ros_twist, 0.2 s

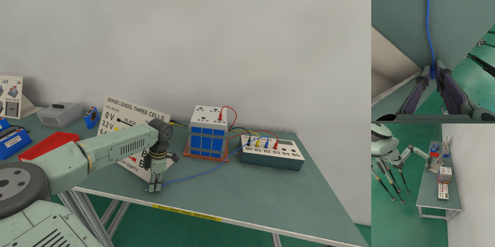R 579 297 26, -20 9 -98, -76 -65 9, 12. Base. Head 21 32. Camera 240 33 569, 79 31 -52, 36 -93 0

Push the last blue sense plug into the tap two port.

twist: {linear: {x: 0.049, y: -0.073, z: 0.136}, angular: {x: -0.24, y: -0.37, z: 0.07}}
gripper: {position: 0.000}
cmd_vel: {linear: {x: 0.000, y: 0.000}, angular: {z: 0.00}}
head: {pan: 0.00, tilt: 0.00}
